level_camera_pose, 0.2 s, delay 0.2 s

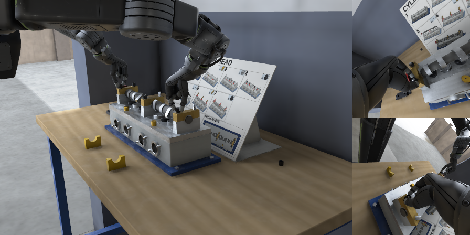R -5 266 947, 0 100 0, -85 0 52, 3, tips 13 28 105, 13 52 106, 5 37 62, -8 34 55, -18 32 50. L -214 267 1290, 0 100 0, -73 0 -69, 4, tips 13 -27 105, 13 -51 105, 5 -37 62, -8 -34 56, -18 -33 50. Base. Camera 442, -1 30 95, 100 3 0
R499566487500600500415500552003t500500500i500500500m500500500r500500500l500500500 L447567572500600500427500431004t500500500i500500500m500500500r500500500l500500500 B500500500

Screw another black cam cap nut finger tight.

R499567487501600500453500588000t501514494i502486495m500500497r500500498l500501499 L446567573499600500400499508000t501487496i502513495m500500497r500500497l501500498
